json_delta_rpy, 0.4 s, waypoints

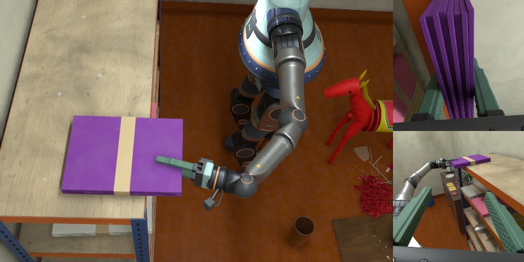R 251 -101 458, 28 96 -7, 93 -29 -22, 80. L 458 697 317, 97 -26 -1, 1 0 100, 30. Camera 440 1256 1390, -6 -52 -85, -100 0 7

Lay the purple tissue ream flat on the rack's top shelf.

{"right": {"position": {"x": -0.8, "y": -0.9, "z": 0.1}}, "left": {"position": {"x": -1.2, "y": -1.6, "z": -8.4}, "rotation": {"roll": -0.3, "pitch": -1.4, "yaw": 0.0}, "grip": 0.00}}
